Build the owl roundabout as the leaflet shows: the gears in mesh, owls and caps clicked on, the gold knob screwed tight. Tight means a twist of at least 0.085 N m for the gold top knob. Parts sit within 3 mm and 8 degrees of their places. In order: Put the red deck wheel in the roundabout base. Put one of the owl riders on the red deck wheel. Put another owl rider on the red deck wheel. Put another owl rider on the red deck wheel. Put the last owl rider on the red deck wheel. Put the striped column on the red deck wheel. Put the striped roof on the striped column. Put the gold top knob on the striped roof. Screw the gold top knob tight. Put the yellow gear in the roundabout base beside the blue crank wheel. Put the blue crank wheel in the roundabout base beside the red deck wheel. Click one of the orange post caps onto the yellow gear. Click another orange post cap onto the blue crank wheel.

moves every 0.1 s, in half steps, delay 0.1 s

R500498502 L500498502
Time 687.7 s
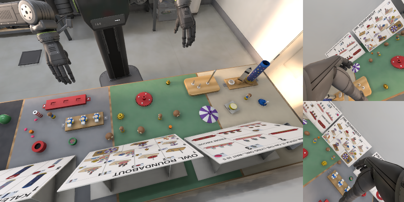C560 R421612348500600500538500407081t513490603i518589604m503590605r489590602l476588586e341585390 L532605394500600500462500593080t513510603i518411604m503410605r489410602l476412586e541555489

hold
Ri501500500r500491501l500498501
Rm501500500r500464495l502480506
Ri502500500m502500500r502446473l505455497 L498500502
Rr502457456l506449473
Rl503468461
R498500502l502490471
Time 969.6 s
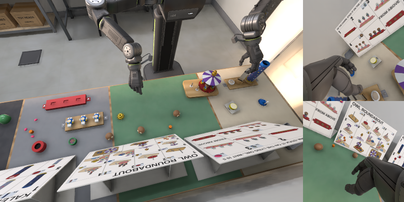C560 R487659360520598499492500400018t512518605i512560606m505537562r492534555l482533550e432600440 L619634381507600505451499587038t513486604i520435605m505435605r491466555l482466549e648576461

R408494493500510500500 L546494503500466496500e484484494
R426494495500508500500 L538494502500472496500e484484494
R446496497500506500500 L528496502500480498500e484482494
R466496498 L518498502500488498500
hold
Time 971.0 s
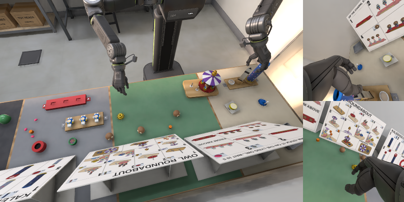C560 R470659358520598498486500401018t512518605i512560606m505537562r492534555l482533550e427601448 L628633381508599507433500574038t513486604i520435605m505435605r491466555l482466549e645571461

hold
hold
B504498500
B514492500
B527483499
B538476499
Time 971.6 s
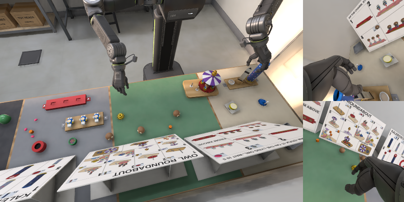C560 R470658357520598497486500401018t512518605i512560606m506537562r492534555l482533550e427601445 L627633380508599507433500574038t513486604i520435605m505435605r491466555l482466549e644571459

L496504492 B544473499
B543474499
B536479499
B523486499
hold
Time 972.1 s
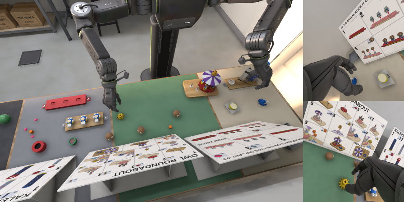C560 R461660333520598498486501401018t512518605i512560606m506537562r492534555l482533550e420601423 L619634354508599508433500575038t513486604i520435605m505435605r491466555l482466549e637571436

R504492510498500500500
R502494508
hold
hold
hold
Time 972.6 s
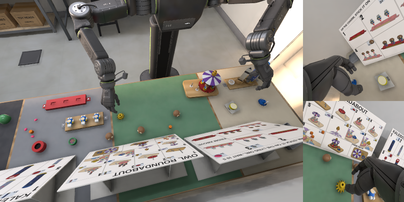C560 R461658332520598497486500401018t512518605i512560606m506537562r492534555l482533550e419601421 L619633354508599507433500575038t513486604i520435605m505435605r491466555l482466549e636571433

hold
hold
hold
hold
hold
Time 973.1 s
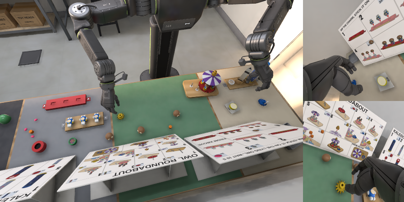C560 R461658331521598497486500401018t512518605i512560606m505537562r492534555l482533550e419601421 L619633353508599507433500575038t513486604i520435605m505435605r491466555l482466549e636571433

L510504504500496500500
L520510506500492500500
L536520508502484500500
L550528505502478498500
L562538505504472498500
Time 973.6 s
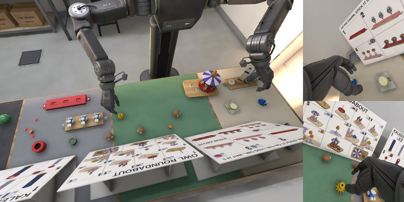C560 R461659331521598497486500401018t512518605i512560606m505537562r492534555l482533550e419601421 L621635354508599508431500572038t513486604i520435605m505435605r491466555l482466549e637572433

L572544507504468498500
L578550509504464498500
L582550511504464496500e502528488
L584550513504464496500
L582548513506464496500
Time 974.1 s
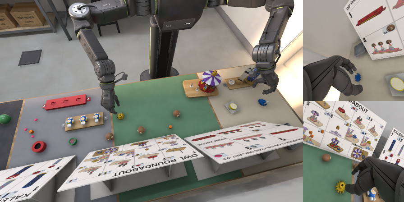C560 R461659331520598497486500401018t512518605i512560606m505537562r492534555l482533550e419601421 L636644355507599513416499554038t513486604i520435605m505435605r491466555l482466549e638578431

L582550511504462498500
L582552509504462498500
L582552509504464496500
L580552507504464496500
L574546507504466496500
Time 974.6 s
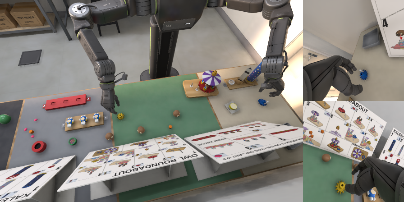C560 R461659331520598497486500401018t512518605i512560606m505537562r492534555l482533550e419601421 L652654357504598518405499531038t513486604i520435605m505435605r491466555l482466549e638587428

L566542507504470496500
L552534507502476498500
L538526508502482498500
L524516506
L512508504
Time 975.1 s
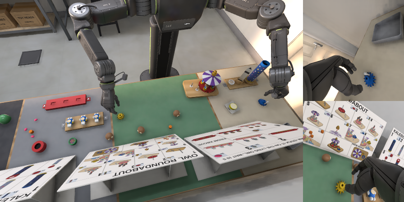C560 R461659331520598497486500401018t512518605i512560606m506537562r492534555l482533550e419601421 L663662358502598521401499513038t513486604i520435605m505435605r491466555l482466549e636594425

hold
hold
hold
hold
Lt500503501i500497501m500504499
Lt500510501i498489501m499517490
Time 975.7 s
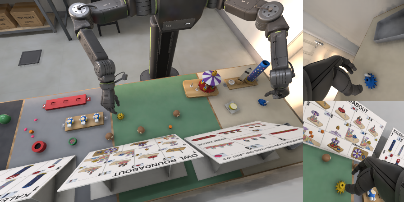C560 R461659331520598497486500401018t512518605i512560606m505537562r492534555l482533550e419601421 L664663358502598521401500512039t512487605i520434606m505436605r491466555l482466549e636595425

Lt500518500i495481500m499524476
Lt500520499i495481498m500522464
Lt500515498i495488497m501511470
Li498495498m501504485
Li498498499m501501494
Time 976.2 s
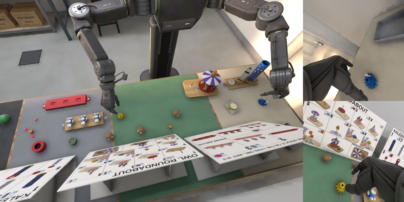C560 R461659331520598497486500401018t512518605i512560606m505537562r492534555l482533550e419601421 L664663358502598521401500512058t512509604i514414605m505463566r491466555l482466549e636595425

Lm500500497
Lt500498501i499503501l501501501
R502500502 L500500502t500492501i500510501
R502504502 L500504504t500489501i500512501
R502508502 L500506504t500489501i500510500e492500492
R500512502 L502510504i500509499e494504496
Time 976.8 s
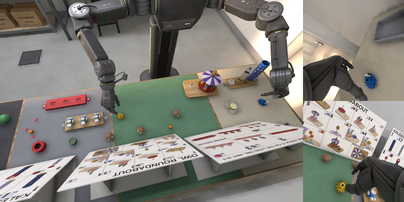C560 R461659331521598497486500401018t512518605i512560606m505537562r492534555l482533550e419601421 L664663358502598521401500512049t512504604i513423606m505463563r491466555l482467550e636595425

R500514502 L502510502t500496499i500509500e492506492
R500514502 L502510504t500497498i500510499
R502514502 L502510504t500493499i500505500
R502514502 L500510504t500490500i500505500
R502514502 L500510502t500489500
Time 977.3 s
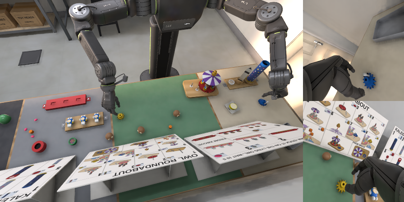C560 R461662331521598497486500401018t512518605i512560606m505537562r492534555l482533550e419602420 L664665358502598521401500512029t512492604i513436605m505463563r491466555l482467550e635596424

R502516502 L500510502t500496500i500507499m500500499
R504516502 L502510502t500501500i500501500
R504514502 L502510502t500500499
R504512502 L502510502t501490499i501507499m500500499r500500499l500500499
R502512502 L500510502t500499500i500499500m500500501r501500500l500500501
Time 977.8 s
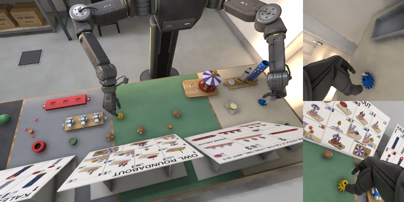C560 R461665331521598497486500401018t512518605i512560606m505537562r492534555l482533550e420602420 L664667358502598521401500512021t513486604i513440605m505463562r491466555l482467550e635597424

R502514502 L500510502t500499500m500500501l500500501
R502514502 L500512502r500500501
R502514502 L500512502
R502514502 L500512504l500500499
R500514502 L500512504
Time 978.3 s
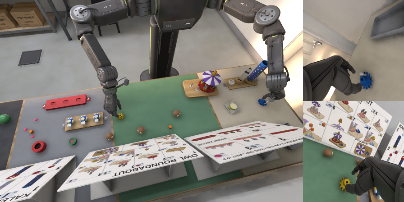C560 R462668331520598497486500401018t512518605i512560606m505537562r492534555l482533550e420603419 L664669358502598521401500512019t513483604i513439605m505463562r492466556l482467551e635598423

R500514502 L500512504
R500514502 L500512504
R502514502 L500512502
R502514502 L500512502
R502514502 L500512502
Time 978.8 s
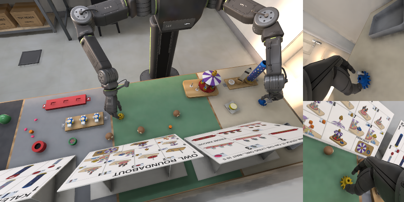C560 R461671331520598497486500401018t512518605i512560606m506537562r492534555l482533550e421603418 L664672358502598521401500512019t513483604i513439605m505463562r492466556l482467550e635600423

R500514502 L502512502
R500514502 L502512502
R500514502 L502512502500498500500
R500512502 L500512502
R500510502 L500510502
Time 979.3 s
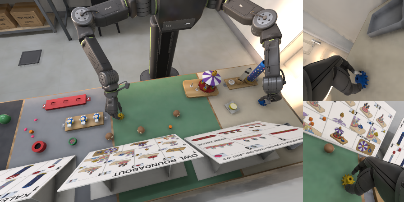C560 R462675331521598497486500401018t512518605i512560606m505537562r492534555l482533550e421604417 L664675357502598521401500512019t513483604i513439605m505463562r492466556l482467550e634602422

R500508502 L500508504
hold
hold
hold
hold
